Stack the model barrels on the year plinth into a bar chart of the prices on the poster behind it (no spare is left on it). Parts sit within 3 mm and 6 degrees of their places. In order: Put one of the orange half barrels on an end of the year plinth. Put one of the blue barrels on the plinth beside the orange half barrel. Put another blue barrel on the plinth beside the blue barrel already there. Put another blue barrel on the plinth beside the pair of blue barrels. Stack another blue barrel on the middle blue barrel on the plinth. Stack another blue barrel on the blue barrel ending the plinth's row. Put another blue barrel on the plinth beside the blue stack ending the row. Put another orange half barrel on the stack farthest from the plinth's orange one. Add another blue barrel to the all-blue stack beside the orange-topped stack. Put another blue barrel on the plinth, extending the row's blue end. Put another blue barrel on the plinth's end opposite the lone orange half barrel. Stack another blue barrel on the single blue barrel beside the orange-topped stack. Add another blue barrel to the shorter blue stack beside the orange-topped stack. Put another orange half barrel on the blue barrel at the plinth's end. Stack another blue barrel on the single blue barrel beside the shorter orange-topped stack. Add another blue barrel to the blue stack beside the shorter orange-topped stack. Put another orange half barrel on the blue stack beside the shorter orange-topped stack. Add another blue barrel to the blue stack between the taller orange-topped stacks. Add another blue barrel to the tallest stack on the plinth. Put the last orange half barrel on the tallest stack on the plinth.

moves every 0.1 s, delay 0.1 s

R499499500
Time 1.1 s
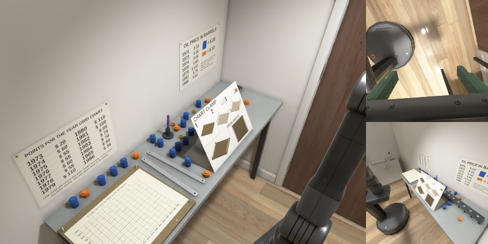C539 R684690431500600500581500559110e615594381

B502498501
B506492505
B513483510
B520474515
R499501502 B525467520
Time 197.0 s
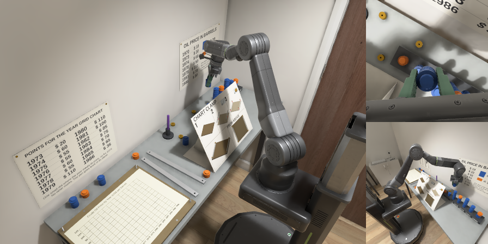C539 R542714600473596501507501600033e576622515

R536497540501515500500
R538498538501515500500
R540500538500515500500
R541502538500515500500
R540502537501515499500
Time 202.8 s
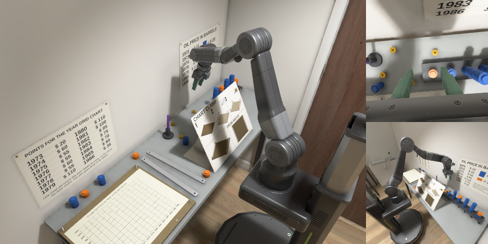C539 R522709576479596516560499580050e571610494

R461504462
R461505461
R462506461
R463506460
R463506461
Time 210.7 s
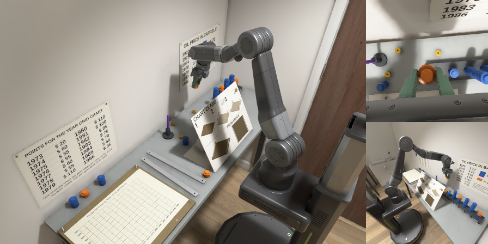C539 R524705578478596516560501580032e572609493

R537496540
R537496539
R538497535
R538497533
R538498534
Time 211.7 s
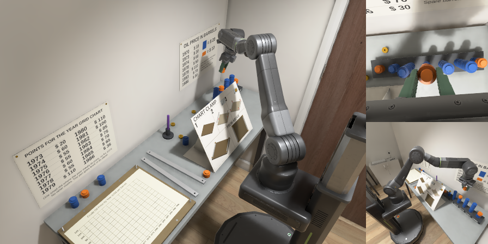C539 R566704620478596516560501580032e586625521

R533504537
R528507532
R523508524
R515509513
R508509505
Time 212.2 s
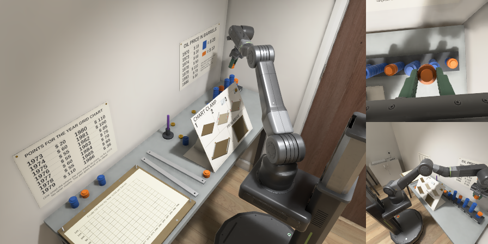C539 R582707639478596516560501580032e592644537

R503505501
hold
hold
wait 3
R499499497
hold
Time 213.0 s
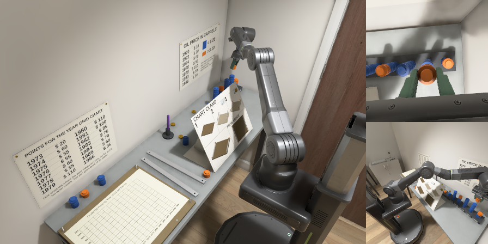C539 R584710641478596516560500580032e593647539

R499498497
hold
hold
R501508499
R502517499499500499500
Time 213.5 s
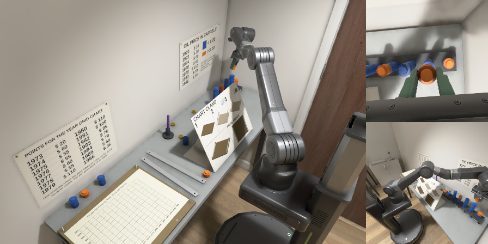C539 R584710641478596516560500580032e593646538

R502521499
R501520499
R501516498
R501511499
R500508499
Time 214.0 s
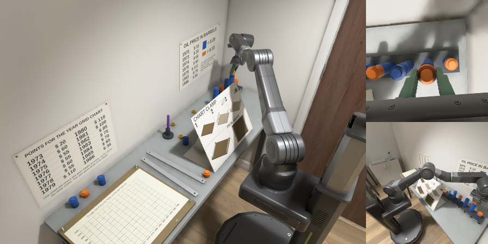C539 R584721641479597515560500580032e593649540

R500506499
hold
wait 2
R500499498500500500518
hold
hold
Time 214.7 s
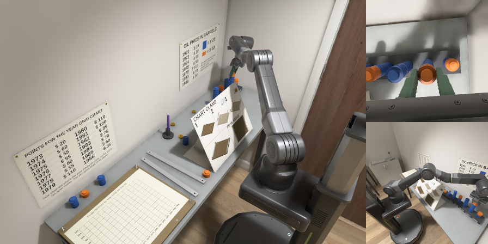C539 R584723641479597515560500580032e593650540

hold
R500499499
hold
R500493499
R501483499
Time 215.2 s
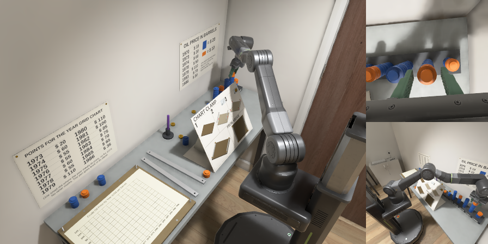C539 R584724641479597515560500580050e593650540

R499476496
R496474492500501499500
R491477485499501498500
R486484476497501497500
R481492467496502495500
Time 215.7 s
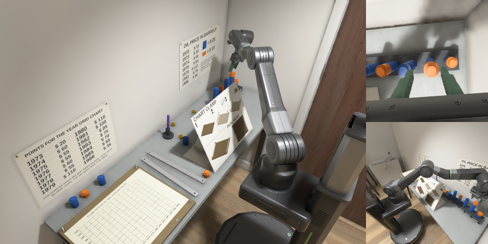C539 R582713638481597515560500580050e592644537

R474497459496503494500
R471501455496503494500
R470503454495503495500
R470505455495503495500
R471504455495503494500
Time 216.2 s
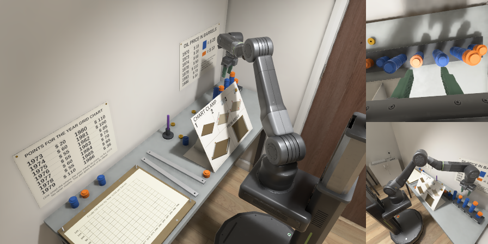C539 R569712617491599508564500576050e583628523

R471504455494502494500
R470506455494502495500
R470508455495503495500
R471508454495503495500
R472508454494503495500
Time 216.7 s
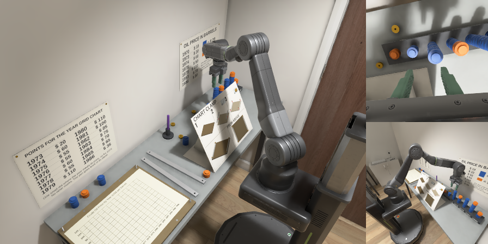C539 R553716592502600499568500573050e574620511

R472510455494503495500
R471511456494502495500
R470512456494502495500
R470513456495503495500
R472514455495503495500
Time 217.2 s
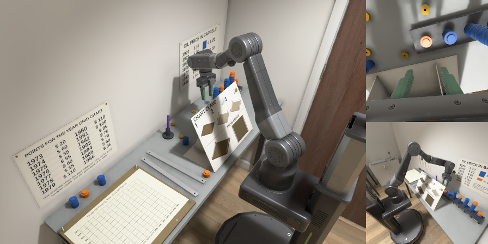C539 R537722568511599488572500570050e564618502

R473515455494503496500
R473517455494503496500
R474517456495502496500
R475515456496502497500
R475515457496503498500
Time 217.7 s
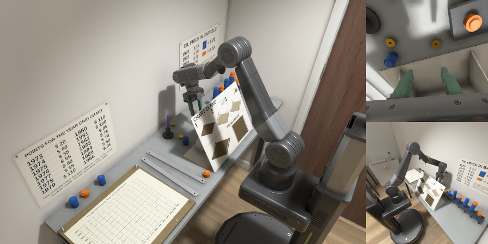C539 R522731543520596479575499566050e553620495

R476517458496503498500
R479519464497502498500
R483519471498502498500
R489518479498501499500
R495515488
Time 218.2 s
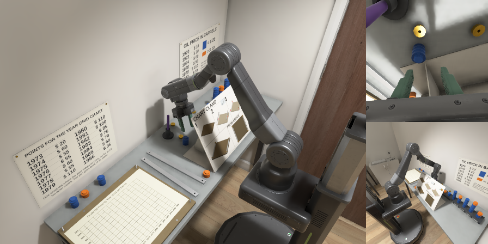C539 R511741523523593472578499562050e542623488

R499510495
hold
hold
hold
hold
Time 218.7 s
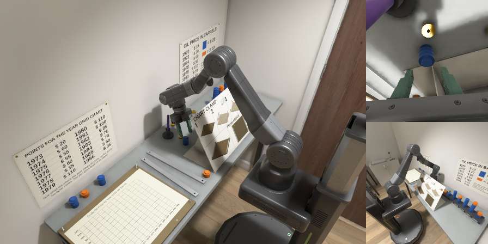C539 R509746520523593471578500562050e540626488

hold
R501500501
hold
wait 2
R502508498500501500500
R502517497
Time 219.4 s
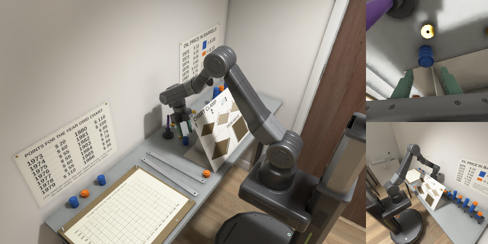C539 R509746520523593471578500562050e540626488

R501524498
R500525498
R500521499
R500514499
R501508499
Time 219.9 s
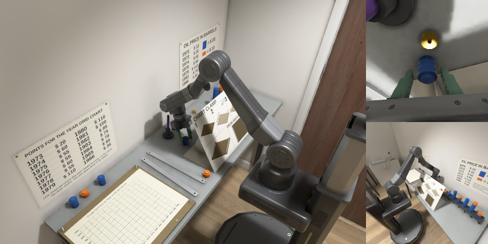C539 R509757519523593471579500562050e535632491

hold
R501500500
R501499500500500500460
R501499500500500500460
R501499500500500501460
hold
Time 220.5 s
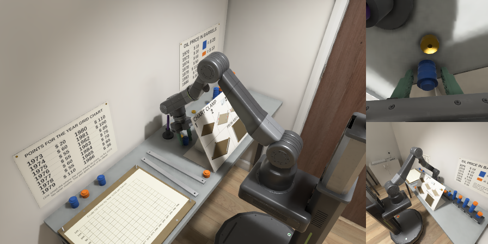C539 R509760519523593471579500562044e534634492

R500499499500500500466
hold
hold
R501500500
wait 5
R501490499
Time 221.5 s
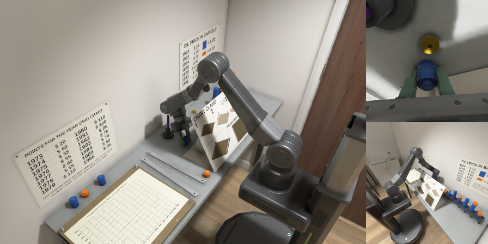C539 R509760519523593471579500562033e534634492

R501480500
R503469503500498500500
R507463509500496500500
R514463518500492500500
R520466527500487500500
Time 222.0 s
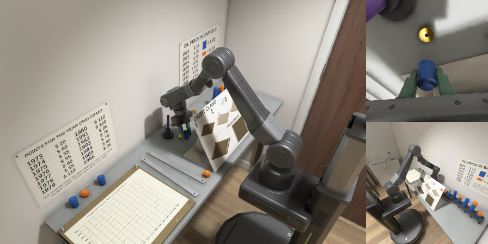C539 R511748521523593472577500564033e540627489

R523471535500484500500
R524474540500483500500
R525477543500483500500
R526479544501484499500
R527481544501484499500
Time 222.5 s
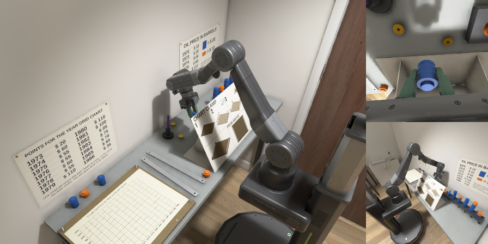C539 R522732541530593479556501583033e549622494

R527482544500484500500
R528482545500485500500
R528482545501485500500
R529483544501485500500
R529483542501485500500
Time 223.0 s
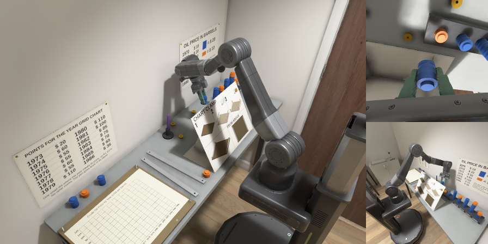C539 R536722566535593489529501596033e556623502

R529484542501484500500
R529485543501484500500
R528486545501485500500
R526486546500485500500
R524486545500484500500
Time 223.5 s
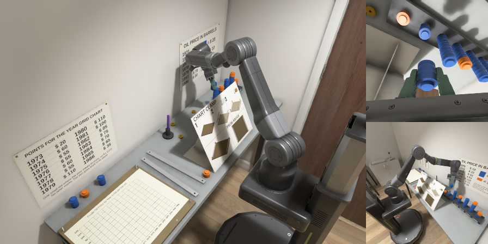C539 R552714591536593500500500600033e563626512

R523485544501484500500
R522484543501484499500
R521485541501485499500
R517490535501487499500
R513496526501490500500
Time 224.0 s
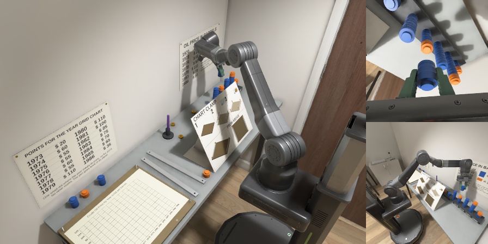C539 R563706616535593510471501596033e568635523

R508503515501494500500
R504506507501497500500
R501504501
R500501499
hold
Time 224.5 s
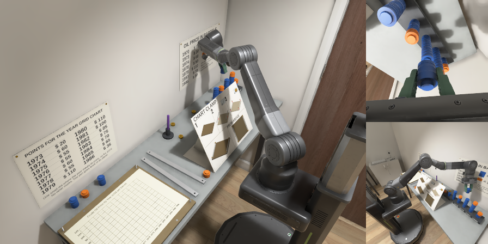C539 R567708625534593514461500592033e570640527

hold
hold
hold
R500499497
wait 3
R508504502
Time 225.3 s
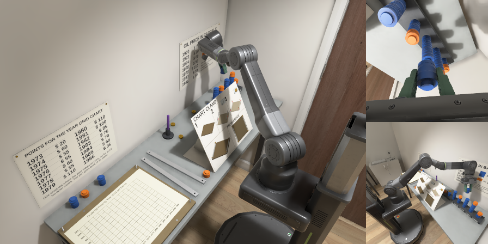C539 R567708624534593514461500592033e570639527

R516511506
R519516508
R517519507
R511519503
R506516501
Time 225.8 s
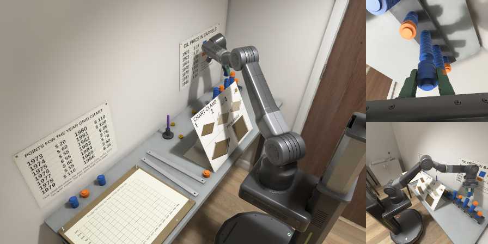C539 R574715628534593514461500592033e573643531

R503512499
R502509499
R501506499
R500504498
R500502498
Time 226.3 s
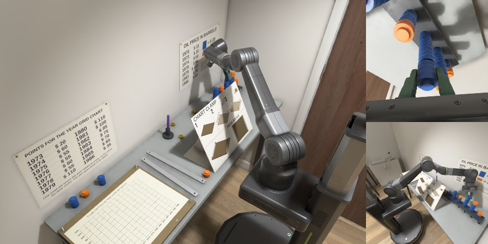C539 R576722629534593514461500592033e573645532

hold
hold
R500499499
hold
hold
hold
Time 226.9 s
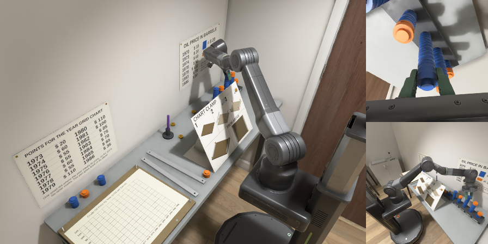C539 R576722629534593514461500592033e573645532

R500499498501500500517
hold
R500499499500500500500
hold
hold
hold
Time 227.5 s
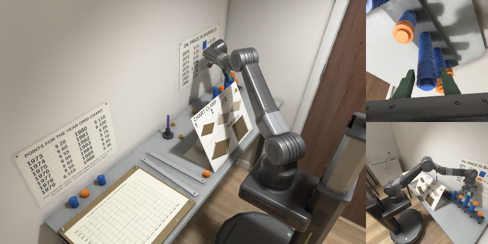C539 R576722629534593515461500592050e573645532

R501495498
R502485498
R500477496
R494474492499501500500
R485476485499503501500
